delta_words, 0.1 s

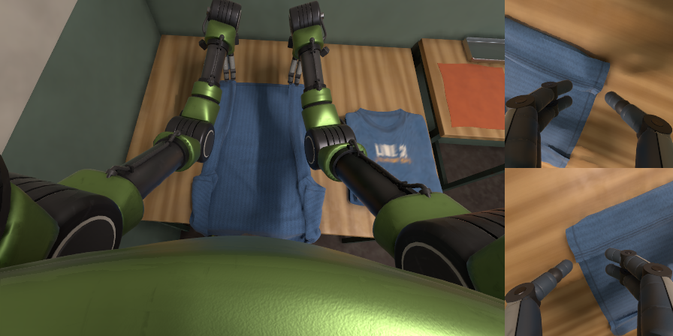R 158 664 598, -1 98 -17, -33 -17 -93, 42, tips 0 -30 145, 12 29 147, -12 29 146. L -88 663 618, -1 99 -17, -18 17 97, 42, tips 0 30 145, 12 -29 147, -12 -29 147. Base. Camera 736, 0 94 35, 100 0 0

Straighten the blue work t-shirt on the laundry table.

R down 3 away 1 close 1t500500500i500499499m500500500 L down 3 close 1t500500500i500500500m500500500 B500500500
